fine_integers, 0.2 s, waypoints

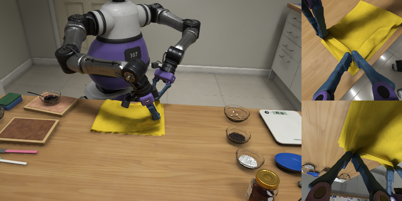R 671 -277 811, 21 33 -92, -84 54 1, 2. L 564 -188 812, 15 -69 -71, -98 -21 -1, 1. Camera 1231 -802 1356, -64 56 -53, 65 76 2
67130,-27691,81144,-13265,24457,2735,160,56424,-18794,81154,19696,-15936,8166,144

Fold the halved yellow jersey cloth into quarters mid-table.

67190,-27607,80944,-13267,24453,2729,9,56485,-18711,80954,19695,-15938,8162,0
